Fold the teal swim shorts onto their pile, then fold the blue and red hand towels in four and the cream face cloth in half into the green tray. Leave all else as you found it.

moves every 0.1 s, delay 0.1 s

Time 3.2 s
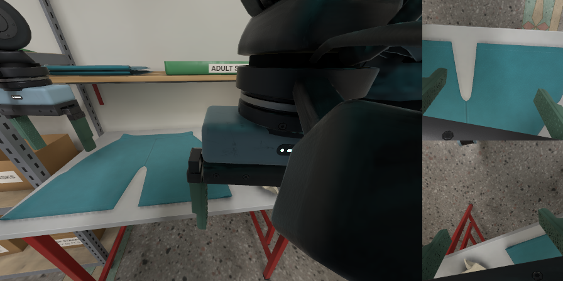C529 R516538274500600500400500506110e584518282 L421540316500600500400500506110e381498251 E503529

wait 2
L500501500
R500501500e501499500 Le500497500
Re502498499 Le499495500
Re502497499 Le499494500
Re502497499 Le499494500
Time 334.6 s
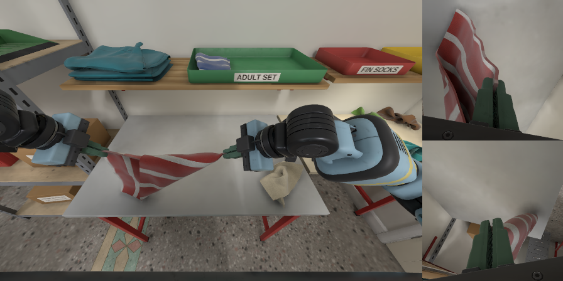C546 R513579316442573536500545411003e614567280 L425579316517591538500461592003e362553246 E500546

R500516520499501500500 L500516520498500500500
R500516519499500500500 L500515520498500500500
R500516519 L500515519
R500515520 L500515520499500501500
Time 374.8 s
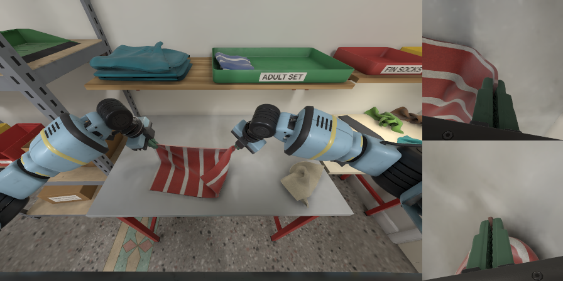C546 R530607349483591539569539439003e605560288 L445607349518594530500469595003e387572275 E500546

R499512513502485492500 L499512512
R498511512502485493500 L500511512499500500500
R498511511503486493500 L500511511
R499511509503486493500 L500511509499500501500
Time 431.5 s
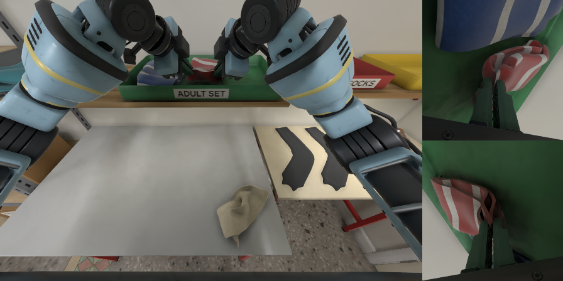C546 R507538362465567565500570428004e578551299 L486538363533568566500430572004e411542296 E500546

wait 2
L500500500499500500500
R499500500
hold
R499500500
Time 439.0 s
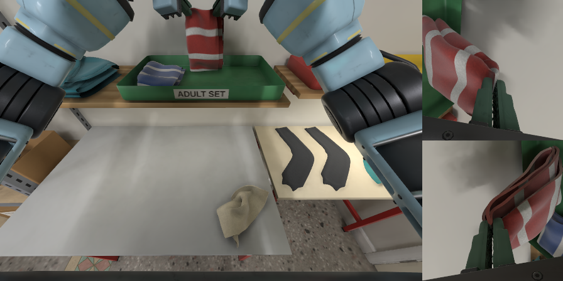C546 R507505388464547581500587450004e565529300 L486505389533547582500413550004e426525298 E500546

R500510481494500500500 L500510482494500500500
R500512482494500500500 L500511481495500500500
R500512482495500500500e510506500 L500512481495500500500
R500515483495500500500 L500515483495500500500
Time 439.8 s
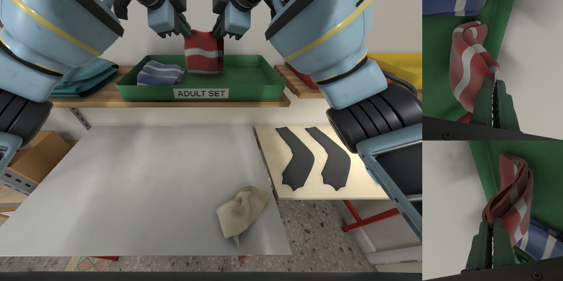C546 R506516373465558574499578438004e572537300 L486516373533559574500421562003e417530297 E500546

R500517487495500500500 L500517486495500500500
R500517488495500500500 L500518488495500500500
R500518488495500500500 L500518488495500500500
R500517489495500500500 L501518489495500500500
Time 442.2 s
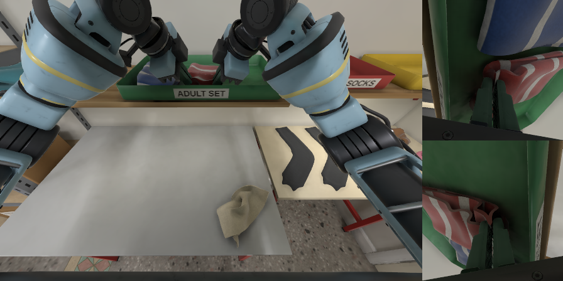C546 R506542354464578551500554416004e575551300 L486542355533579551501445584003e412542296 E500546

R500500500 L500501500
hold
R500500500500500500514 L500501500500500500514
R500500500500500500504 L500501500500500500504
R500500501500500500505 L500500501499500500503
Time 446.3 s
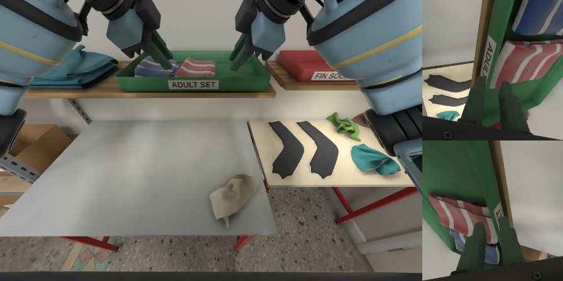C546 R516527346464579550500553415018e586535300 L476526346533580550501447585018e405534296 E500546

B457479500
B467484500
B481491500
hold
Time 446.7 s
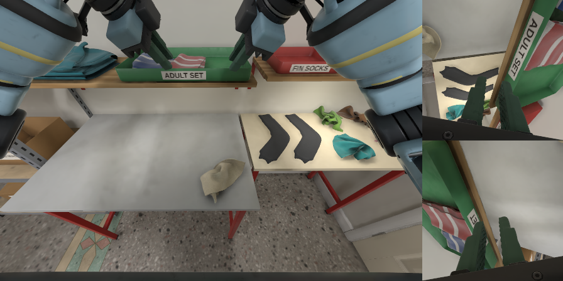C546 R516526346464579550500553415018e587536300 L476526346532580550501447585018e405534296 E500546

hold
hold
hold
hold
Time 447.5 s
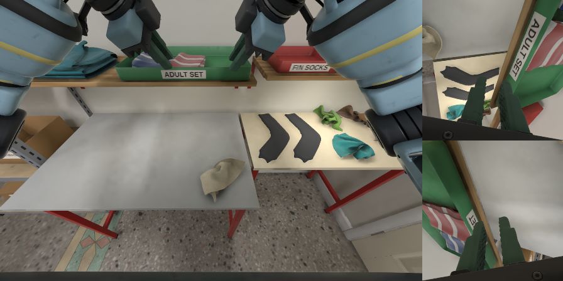C546 R516527346464579550500553415018e588535297 L476527346533580550501447585018e406534293 E500546

hold
R504509498501498500505 L501509496501499500505
R507519498502495500503 L503519492502499500503
R509525498503494501500 L504525489502499500500
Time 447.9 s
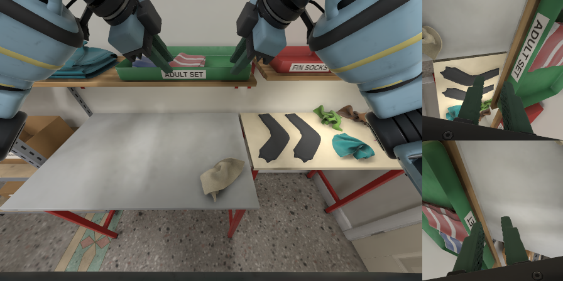C546 R517529345463579550501554416022e589537297 L477529345532580551500446584023e406535293 E500546

R510526497503494501500 L504525488503498500500
R511527496503493500500 L504527488503498500500
R511529496503493500504 L504529487503498501504
R510531496503493501500 L505530486503498501500
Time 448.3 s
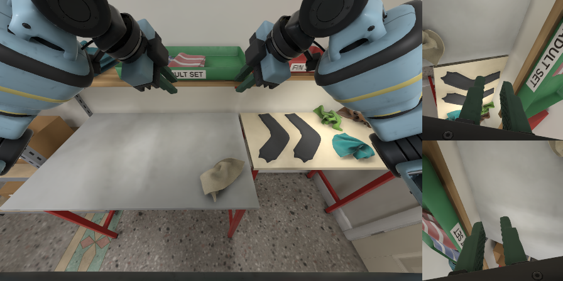C546 R522541344458576550509558419021e597547294 L478541339531578555498443582021e402543292 E500546

R511532496503492501505 L506531485503498500500
R511532496503491501500 L506533485503498500500
R511533496504491501500 L506533485503497500504
R511535496504492500500 L507535484504497500500
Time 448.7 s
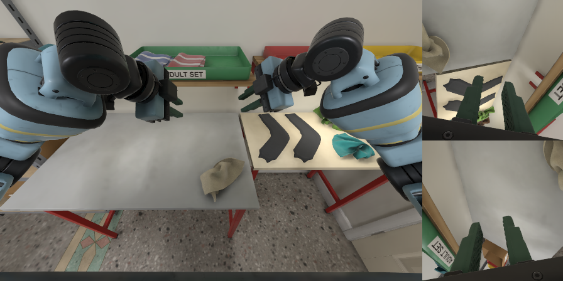C546 R526555342451573548518562424027e607559288 L481554333528575560495438579029e399551290 E500546

R511536496504491500504 L508536483504498501500
R510535496504491501500 L507536483504498501500
R510536496504491501500 L508536483504497500503
R510536496504491501500 L508536483504497500500
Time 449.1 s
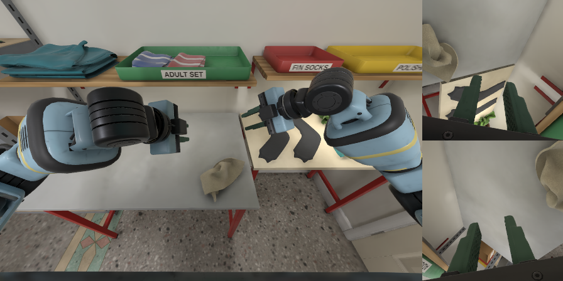C546 R531570341444569546527567431031e615569278 L484570326526571566493433574032e399561288 E500546

R510535496504491501500 L508536483503498501500e505520496
R509534496504491501500 L508536483503498501500e506520496
R508534497504492500504 L509535483504497500500e508522495
R508534497504492500500 L509534483504497500500
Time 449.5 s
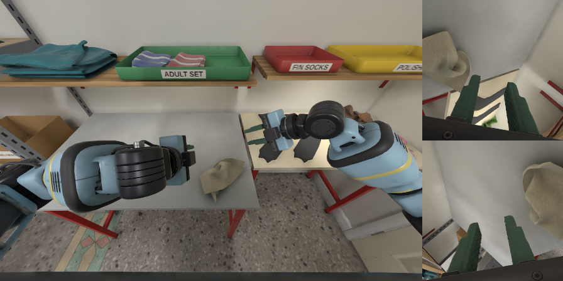C546 R535585339438566542536572440031e621576268 L487586318523567570490430570032e401570285 E500546

R508533497504492501500 L508533483504498501500
R507532497503492501497 L509533483503498501500
R507529497503492500500 L509532485503498500500
R506528497503492500500 L509531486503498500500
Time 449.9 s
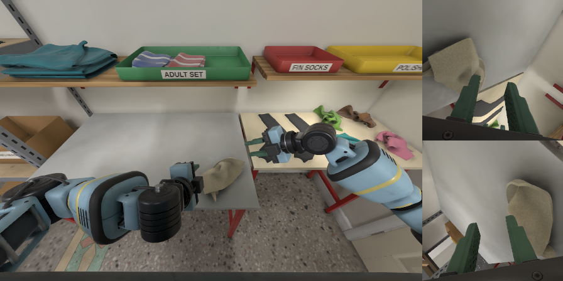C546 R538599338433563538542575449032e624581261 L491600311520563575488426566032e405580283 E500546

R505527497503493501500 L508529486503498500500
R505526498503494501500 L508526486503498500500
R504524498503494500500 L507525487503498501500e511514494
R503522498503494500500 L507523488502498501500
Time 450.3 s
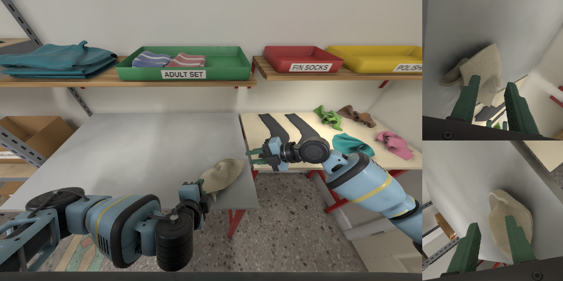C546 R541611337429561534546578457032e625585257 L495612305517560578486423562032e410590279 E500546

R503519498502495501500 L506520490502499500500
R502512499 L504513494
R500503500501499500500
R500500500 L500500500
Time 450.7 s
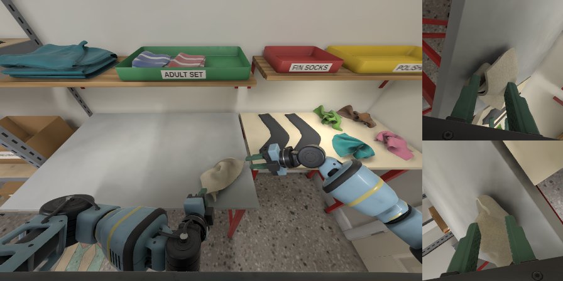C546 R542618337426560531548579462032e624587255 L497619302516558580485421560032e414594276 E500546

hold
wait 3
L500500501
hold
hold
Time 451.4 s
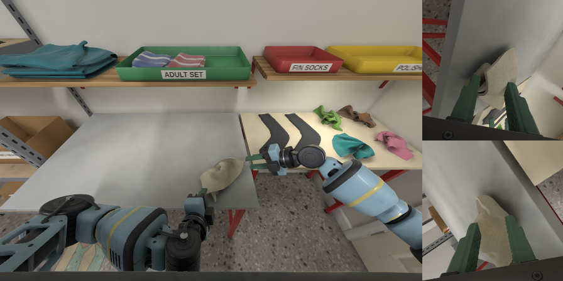C546 R542618336426560531548579462032e624587255 L497619302516558580485421560032e414594276 E500546

hold
R500500500503498499500 L500501500
R500500500506496499500 L500502500
R500500500508495499500 L500503500
R500501500509494499500 L500503500
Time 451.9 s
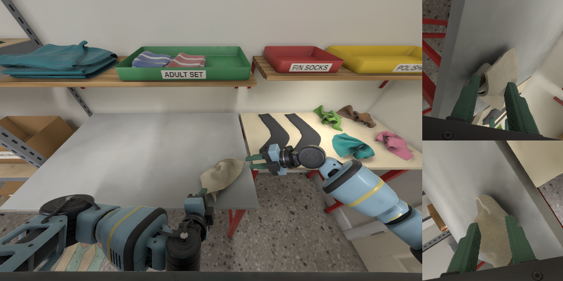C546 R542618336426559532550580467032e624588254 L497620302516558580485421560032e414594276 E500546

R499501500510493499500 L500503500
R499501501511493498500 L500503501
R500501501512493498500 L500504501
R499502501512493499500 L501504501
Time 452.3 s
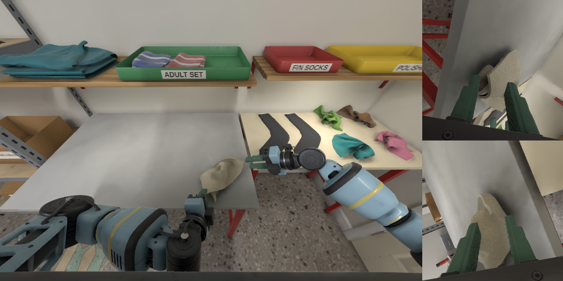C546 R542618337424556533554582485032e624589253 L497621302516558580485421560032e413595276 E500546

R499503501512493499500 L501504501
R498503501512492498500 L501504502
R496503502511492498500 L500504504
R493505503511493499500 L501505507
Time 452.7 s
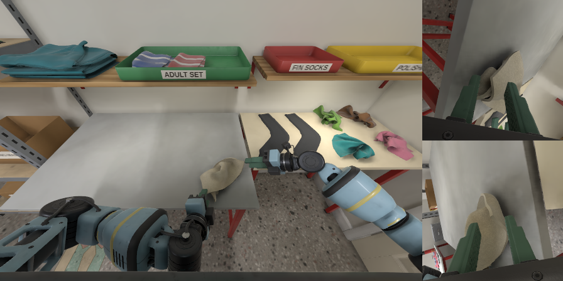C546 R541619337422552534557582506032e623591252 L497623303516558580485421560032e413595275 E500546

R491506504508495499500 L501504509
R490506504505497499500 L501502510
R491504504 L501501510
R492505503e496501505 L501501509
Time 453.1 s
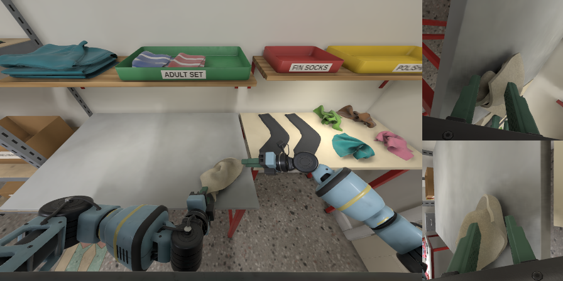C546 R538621339420549534558579521032e619594253 L498624307516558580485421560032e413595276 E500546

R493504503 L501500508
R494504502 L501500507e502496505
R496502502 L501500504e502497504
Le501499501
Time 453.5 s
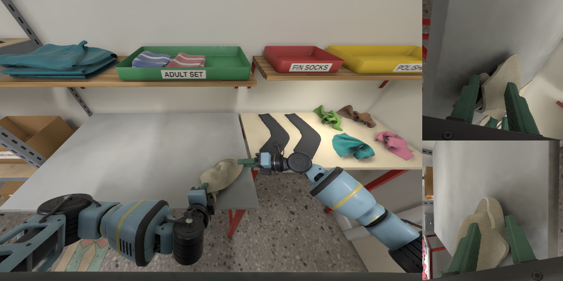C546 R534623340420549534558579521032e617594255 L498624310516558580485421560032e413593277 E500546

hold
hold
hold
hold
R500500500500500500494 L500500500500499500494
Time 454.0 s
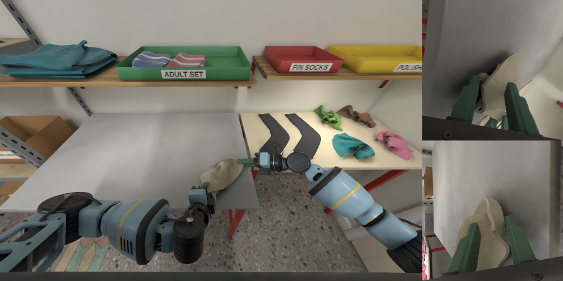C546 R534623340420549534558579521032e617594255 L498624310516558580485421560032e413593277 E500546

R500500500500500500487 L500501499500500500487
hold
R501500500500500500494 L500501499500500500491
R501501500 L500501500500500500491
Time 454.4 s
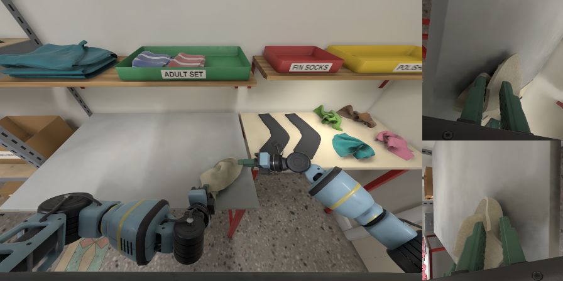C546 R534623340420549534558579521013e617594255 L498625310516558580485421560012e413593277 E500546

R500501500500500500494 L500501500500500500497
L500501499
R500500500500500500495
hold
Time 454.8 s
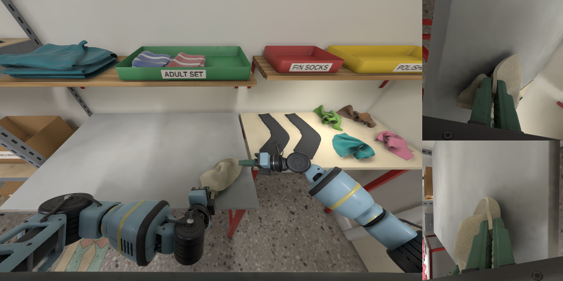C546 R534623340420549534558579521003e617594255 L498625310516558580485421560005e413594277 E500546

L500501500
hold
hold
hold
R502495500498504501500 L499494501
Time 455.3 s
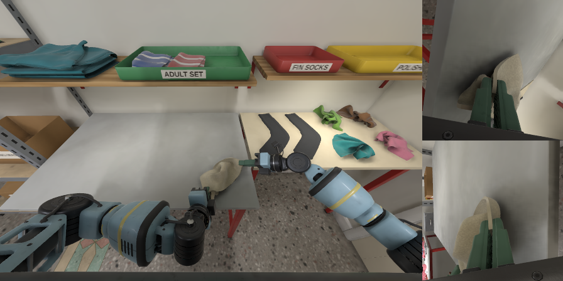C546 R534623340420549534558579521003e617594255 L498625310516558580485421560005e413594277 E500546

R503489499497507502500 L498488502500501500500
R504486498496508502500 L497485503500502500500
R503486498496509503500 L497485504500502500500
R503485499496510503500 L497484505500502500500
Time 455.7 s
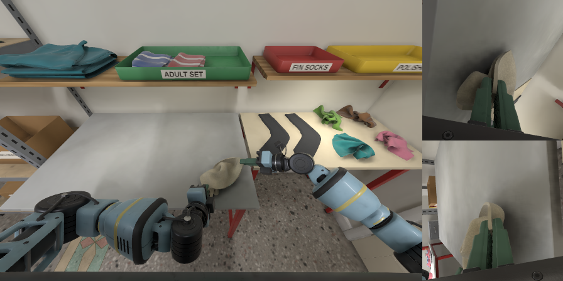C546 R535620340422549539557581513003e620593254 L498621311517558580486421560005e412592278 E500546

R503485499495510503500 L496484506499502500500
R503484500494510503500 L495483506499502500500e492486506
R501484500494511503500 L495482507500502500500
R500484501495511503500 L495483508500502500500
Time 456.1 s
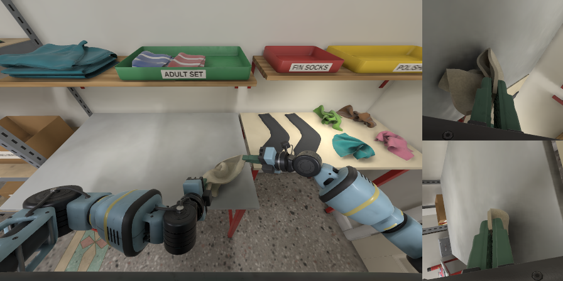C546 R537613339426548547554584499003e623591252 L496614313519559579488422561005e409587280 E500546

R500484502495510503500 L494483509500503500500
R499483503495510503500 L493482510
R498483504495510503500 L492482511500502500500
R498483504495511503500 L492482512499502500500
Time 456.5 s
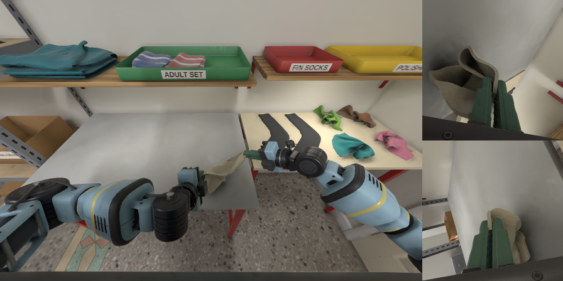C546 R536606340432549554549586485003e623591252 L493607317522558578490422561005e405582281 E500546

R498483505495511503500 L491482514500502500500
R498483506495511503500 L491482515500503500500
R497483506495511503500 L491482515e486481502
R497482507495511503500 L490482516499502500500
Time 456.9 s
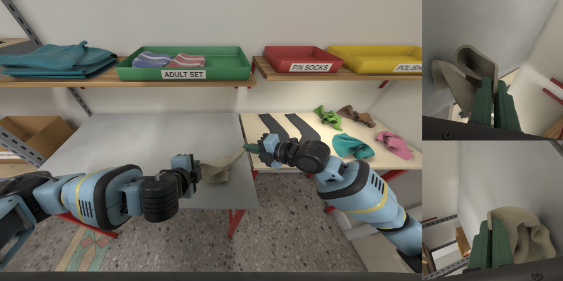C546 R536599342438550561542586471003e620592255 L490599322525559577493422562005e399576282 E500546

R497482507495511503500 L491482516499503500500
R497483507495511503500 L491482516
R497482507495511503500 L492482516500502500500
R497482506495510503500 L493481516500503500500
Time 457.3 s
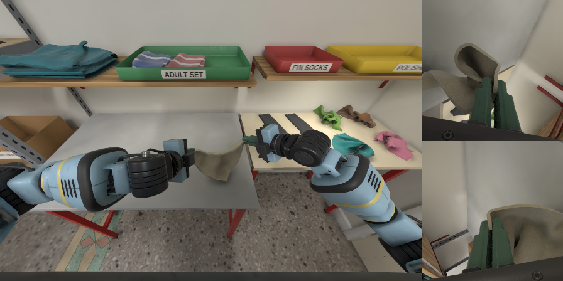C546 R534591345447552566532585459003e614594260 L486591329527560575494423563005e394568282 E500546

R497483506496509502500 L494481515
R498483506496508502500 L495482515500501499500
R498483506496507502500 L495483515500502499500
R498483506497506502500 L495483515500502500500
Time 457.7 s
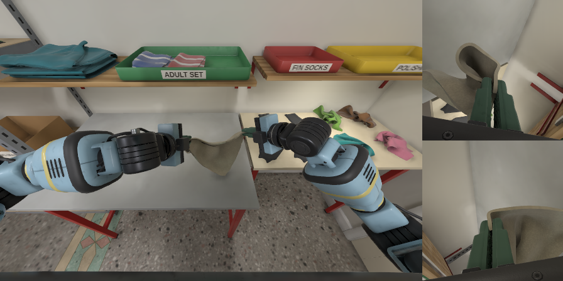C546 R533583347454555570523583449003e609593266 L483583336530560575496423563005e392562282 E500546

R497483505497506502500 L495483515
R497484505497507502500 L496483514500501500500
R498484506497507502500 L496484514500502500500
R497484506497506502500 L495485514
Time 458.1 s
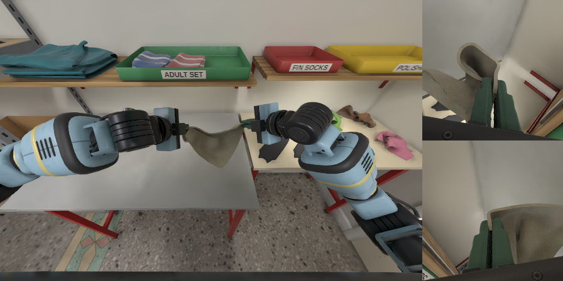C546 R532576350459557571515581444003e604590273 L481576342532560574497423563005e390558283 E500546

R498485505497506501500 L496485513500501500500
R498486505497505501500 L497486513499501500500
R498486505498505502500 L497486513e501488503
R498487505498505502500 L498487512500501500500
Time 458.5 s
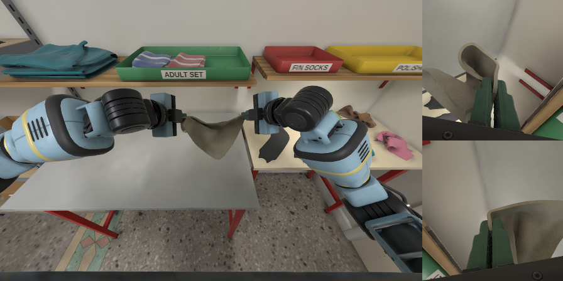C546 R531569352464559572508579439003e599586279 L479569348533560573499423564005e390554284 E500546

R498488504498505501500 L498488511
R498488504498505501500 L498489511500501500500
R498490504498504501500 L498489510500502500500
R499494503498503501500 L499493506
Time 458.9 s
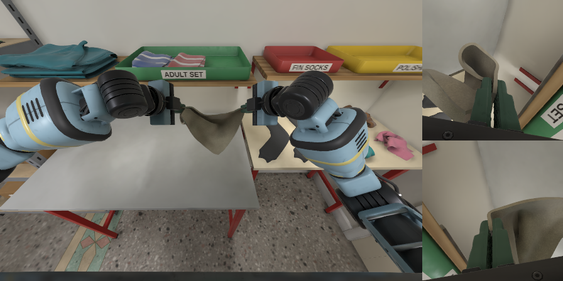C546 R530564354468560573502577437003e595583283 L478564354534560572499423564005e391550285 E500546

hold
hold
hold
hold
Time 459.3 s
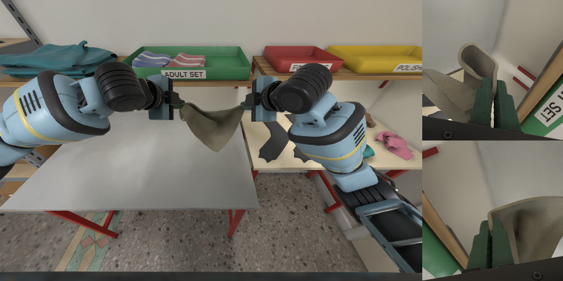C546 R530562355469561573500576435003e594581285 L478562355535560572500423564005e391549285 E500546

hold
R501500500
hold
hold
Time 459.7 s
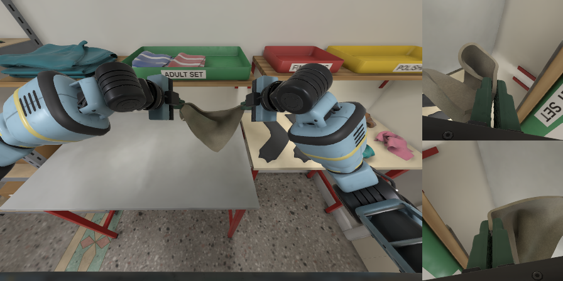C546 R530562355469561573500576435003e594581285 L478562355535560572500423564005e391549285 E500546

R500501500
hold
hold
hold
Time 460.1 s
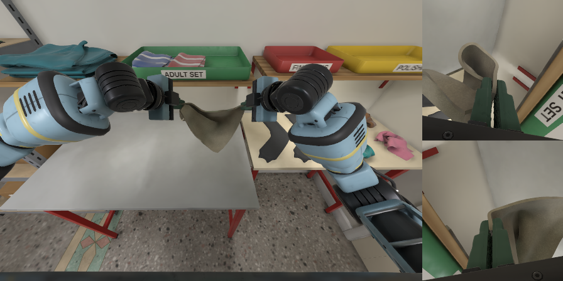C546 R530563355469561573500576435003e594582284 L478562355535560572500423564005e391549285 E500546

hold
hold
hold
hold
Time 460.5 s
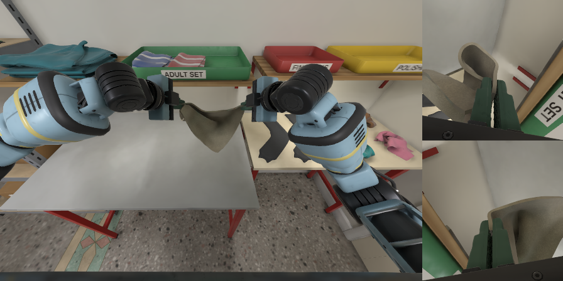C546 R530563355469561573500576435003e594582284 L478562355535560572500423564005e391549285 E500546

hold
hold
hold
R500508500 L500508499500499500500
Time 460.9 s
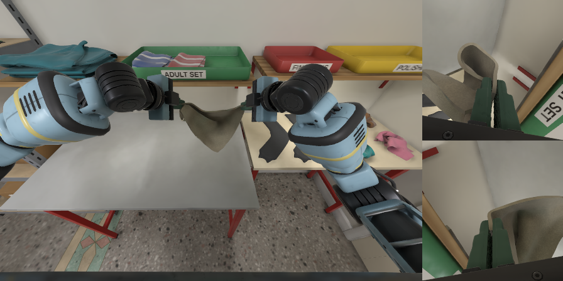C546 R530563355469561573500576435003e594582284 L478562355535560572500423564005e391549285 E500546

R500516499 L500517499500499501500
R500521499 L500522499500499501500
R500522498 L500521498500499501500
R500523497 L500523497500499501500
